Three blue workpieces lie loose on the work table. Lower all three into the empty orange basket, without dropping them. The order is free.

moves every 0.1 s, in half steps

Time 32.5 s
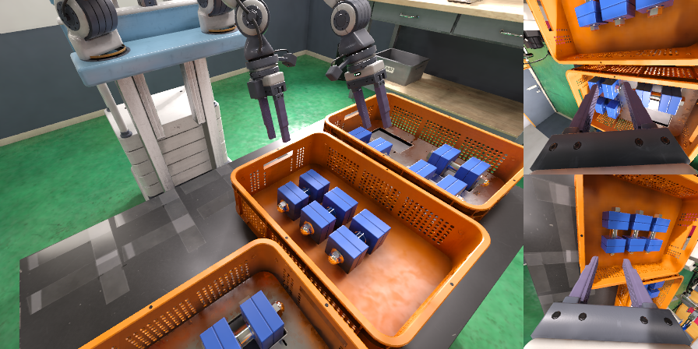C543 R512586369521593471554464424046e450476408 L573586378535587464454549574046e514480439

done
